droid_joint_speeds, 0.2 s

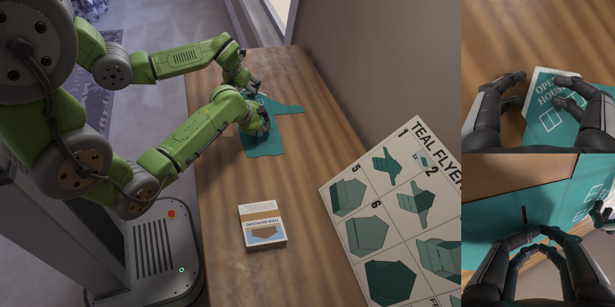R joints -35 -4 11 90 159 65 122, 510 90 764, 57 35 -74, 9 88 47, 0, tips 17 -2 145, 18 7 147, -18 6 147, -18 -5 147. L joints 2 -22 42 76 139 85 -66, 512 281 751, 39 28 -88, 73 -67 10, 40, tips 18 29 130, 18 -27 147, -18 -30 130, -18 29 130. Torso joints 694. Base. Camera 220 -500 1406, 19 60 -78, 96 -28 1

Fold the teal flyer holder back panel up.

[0.00, 0.00, 0.00, 0.00, 0.00, 0.00, 0.00, 1.00, 0.000, 0.000, 0.000, 0.000, 0.000, 0.000, 0.000, 0.000, 0.000, 0.000, 0.000, 0.000, -0.01, 0.01, -0.01, -0.01, 0.00, -0.01, 0.02, 0.68, 0.000, 0.000, 0.000, 0.000, 0.000, 0.000, 0.000, 0.000, 0.000, 0.000, 0.000, 0.000, 0.000, 0.000, 0.000, 0.00]
